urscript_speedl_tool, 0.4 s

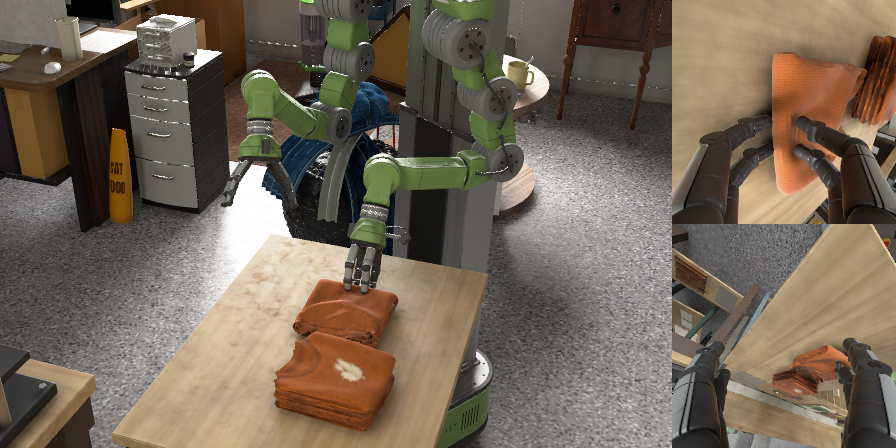R -163 864 1577, 0 84 -55, 92 21 32, 126, tips 18 -74 147, 18 74 147, -18 74 147, -18 -74 147. L 59 1000 1443, -20 81 -56, -27 -59 -76, 26, tips 18 21 147, 18 -21 146, -18 -20 147, -18 20 147. Base. Camera 1024, 0 50 86, 100 -1 0

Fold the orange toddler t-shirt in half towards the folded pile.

speedl(in_tool([0.000, 0.000, 0.000, 0.00, 0.00, 0.00]), a=5) # right
rq_move(0) # right
set_thumb([0.000, 0.000, 0.000]) # right
set_index([0.000, 0.000, 0.000]) # right
set_middle([0.000, 0.000, 0.000]) # right
set_ring([0.000, 0.000, 0.000]) # right
speedl(in_tool([0.003, 0.005, 0.019, 0.00, 0.00, 0.00]), a=5) # left
rq_move(233) # left
set_thumb([0.000, -0.016, 0.001]) # left
set_index([0.000, 0.013, 0.000]) # left
set_middle([0.000, 0.015, 0.000]) # left
set_ring([0.000, -0.016, 0.000]) # left
set_base([0.000, 0.000, 0.000])
